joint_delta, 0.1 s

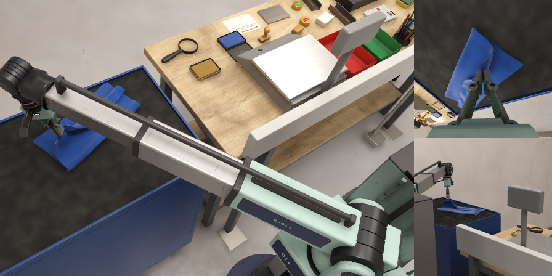R joints 55 95 226 216 -5 -107 -112, 515 -709 168, -19 14 -97, 80 -55 -23, 2. Torso joints 705. Base. Camera 580 -17 1117, -38 -40 -83, -83 54 12

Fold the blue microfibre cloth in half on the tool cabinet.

R496496508508490493474501 B500500500
